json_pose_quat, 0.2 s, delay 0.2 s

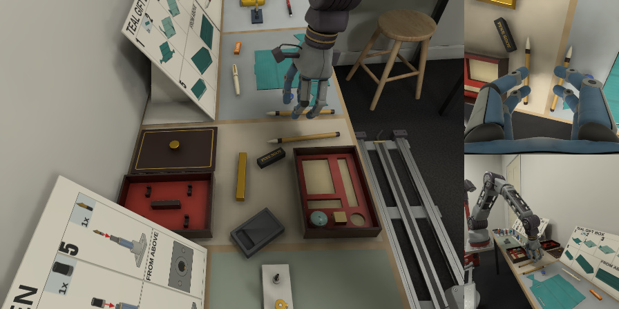R 589 -517 71, 18 14 -97, 20 -97 -10, 40, tips 18 -28 147, 18 28 147, -18 28 147, -18 -28 147. Base. Camera 703 7 566, 6 -62 -78, -100 0 -8
{"arm": {"position": [0.589, -0.517, 0.071], "rotation": [0.061, -0.989, -0.094, -0.099], "gripper": 0.040, "thumb": [0.018, -0.028, 0.147], "index": [0.018, 0.028, 0.147], "middle": [-0.018, 0.028, 0.147], "ring": [-0.018, -0.028, 0.147]}, "base": [0.000, 0.000, 0.000]}

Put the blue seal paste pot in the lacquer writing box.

{"arm": {"position": [0.612, -0.605, 0.067], "rotation": [0.022, -0.982, -0.124, -0.142], "gripper": 0.039}}
